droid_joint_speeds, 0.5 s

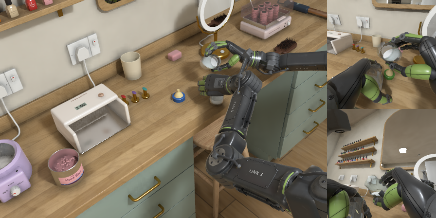R joints 66 38 -80 64 -138 -33 -120, 682 -117 132, 46 83 -32, 54 3 84, 43, tips 17 15 124, 21 72 125, 4 73 126, -13 71 122, -28 66 109. L joints 60 0 -65 74 5 -71 112, 637 -106 50, 41 -52 -75, -84 -54 -8, 83, tips 15 2 124, 21 -96 126, 4 -96 125, -13 -96 122, -28 -97 106. Torso joints 320. Camera -47 652 820, 61 -45 -65, -64 -76 -8

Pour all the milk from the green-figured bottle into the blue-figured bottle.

[0.00, 0.00, 0.00, 0.01, 0.00, 0.00, 0.00, 0.71, 0.000, 0.000, 0.000, 0.000, 0.000, 0.000, 0.000, 0.000, 0.000, 0.000, 0.000, 0.000, 0.000, 0.000, 0.000, -0.11, 0.17, 0.01, 0.30, -0.12, 0.06, 0.22, 0.13, 0.000, 0.000, 0.000, 0.000, 0.000, 0.000, 0.000, 0.000, 0.000, 0.000, 0.000, 0.000, 0.000, 0.000, 0.000, 0.000]
